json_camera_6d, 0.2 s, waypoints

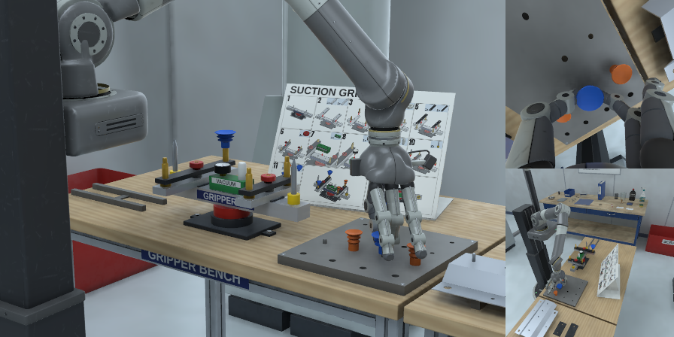R 246 128 1579, 2 99 17, 20 16 -97, 26, tips 0 -26 174, 30 104 173, 0 24 177, -30 103 172. Base. Camera 555, -1 -97 -24
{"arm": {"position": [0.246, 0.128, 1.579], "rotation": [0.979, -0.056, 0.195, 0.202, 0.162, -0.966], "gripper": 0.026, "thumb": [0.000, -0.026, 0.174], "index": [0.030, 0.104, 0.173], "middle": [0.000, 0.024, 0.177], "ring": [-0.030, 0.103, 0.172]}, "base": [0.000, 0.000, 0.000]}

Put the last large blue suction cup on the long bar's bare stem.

{"arm": {"position": [0.236, 0.053, 1.569], "rotation": [0.980, -0.052, 0.194, 0.200, 0.156, -0.967], "gripper": 0.012, "thumb": [0.000, 0.001, 0.163], "index": [0.030, 0.109, 0.169], "middle": [0.000, -0.019, 0.154], "ring": [-0.030, 0.094, 0.176]}, "base": [0.000, 0.000, 0.000]}
